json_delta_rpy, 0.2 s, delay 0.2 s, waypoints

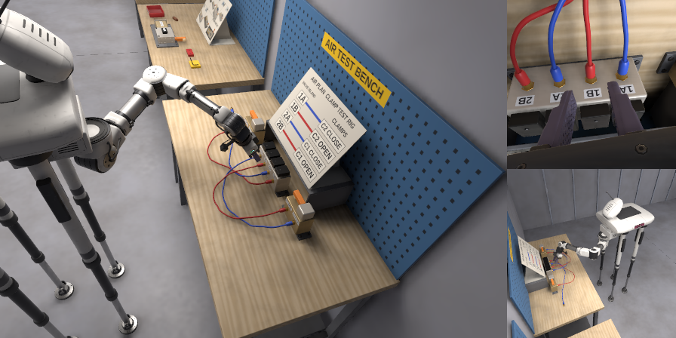R 810 -92 979, 49 2 -87, -4 100 0, 36. Base. Camera 298 -894 1880, 38 59 -72, 89 -44 11

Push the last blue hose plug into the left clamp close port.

{"arm": {"position": {"x": -0.2, "y": 144.3, "z": 34.5}, "rotation": {"roll": 0.1, "pitch": -0.8, "yaw": 26.2}}, "base": {"forward": 0.0, "left": -0.3, "turn_left": 0.0}}
